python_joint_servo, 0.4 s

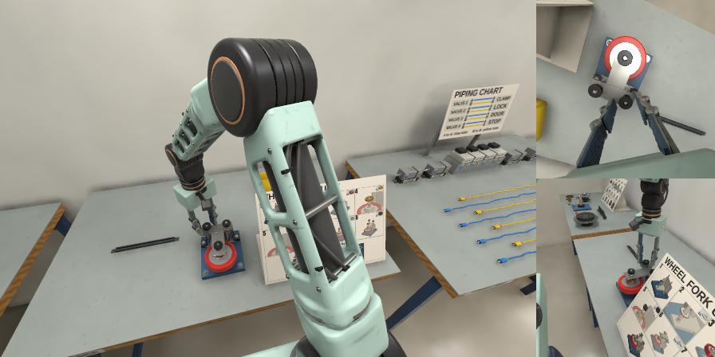R joints -16 32 12 103 -9 46 -4, 476 211 134, 0 0 -100, -60 80 0, 42. Torso joints 452. Base. Camera 2 116 716, 73 -17 -66, -23 -97 0
arm.servo_j([-0.276, 0.565, 0.215, 1.790, -0.161, 0.801, -0.068])
arm.gripper.move(0.042)
torso.move(0.452)
base.move(0.000, 0.000, 0.000)

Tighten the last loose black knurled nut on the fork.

arm.servo_j([-0.101, 0.597, 0.445, 1.791, -0.334, 0.825, -0.893])
